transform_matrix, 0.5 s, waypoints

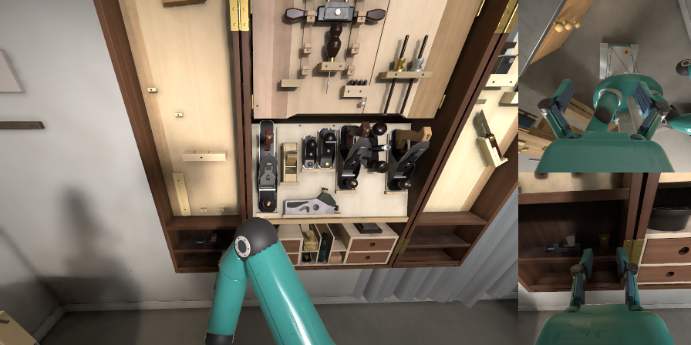R 515 -326 990, 71 -71 0, -71 -71 0, 40. L 414 197 1230, 0 0 -100, 0 -100 0, 96. Camera 124 -67 1541, 63 -66 -42, -73 -69 0
right matrix: 0.000 -0.707 0.707 0.515 0.000 -0.707 -0.707 -0.326 1.000 0.000 0.000 0.990; gripper: 0.040
left matrix: 1.000 0.000 -0.001 0.414 0.000 -1.000 0.000 0.197 -0.001 0.000 -1.000 1.230; gripper: 0.096

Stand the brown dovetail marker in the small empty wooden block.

right matrix: 0.000 -0.707 0.707 0.583 0.000 -0.707 -0.707 -0.391 1.000 0.000 0.000 0.982
